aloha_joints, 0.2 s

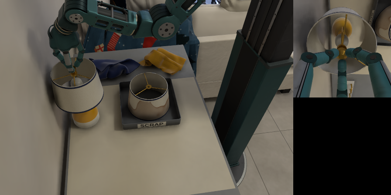R joints 3 35 80 -20 -80 -150, 612 -61 308, 0 0 -100, -82 57 0, 16, tips 0 -16 152, 14 8 153, -14 8 152. Torso joints 844. Base. Camera 544 673 921, -18 -64 -75, -96 27 0
[0.044, 0.610, 1.397, -0.356, -1.400, -2.624, 0.11, 0.000, -0.016, 0.152, 0.014, 0.008, 0.153, -0.014, 0.008, 0.152, 0.844, 0.000, 0.000, 0.000]

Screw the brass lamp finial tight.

[-0.007, 0.706, 1.188, -0.634, -1.590, -2.070, 0.11, 0.000, -0.017, 0.153, 0.014, 0.008, 0.153, -0.014, 0.009, 0.153, 0.844, 0.000, 0.000, 0.000]
